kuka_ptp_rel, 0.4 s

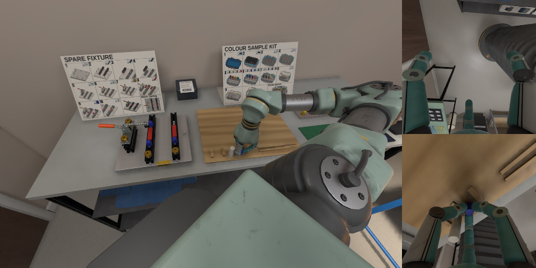R joints 108 100 -124 138 -134 98 27, 237 -426 31, 0 0 -100, -95 30 0, 13, tips 0 -13 146, 13 7 146, -13 8 146. L joints -3 128 24 125 -79 99 -79, 307 332 324, 0 0 -100, 0 -100 0, 142, tips 0 82 147, 71 -41 147, -71 -41 147. Torso joints 380. Base. Head -43 49. Camera 80 -54 552, 48 -45 -75, -68 -74 0

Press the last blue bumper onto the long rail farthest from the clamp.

R: PTP_REL {A1 0.09, A2 0.04, A3 0.56, A4 0.14, A5 0.18, A6 0.63, A7 -0.27}
R: GRIP(0.5)
R: SET_thumb({thumb_x 0.0, thumb_y -0.5, thumb_z 1.1})
R: SET_index({index_x 1.6, index_y 0.8, index_z 1.6})
R: SET_middle({middle_x -1.3, middle_y 0.8, middle_z 1.7})
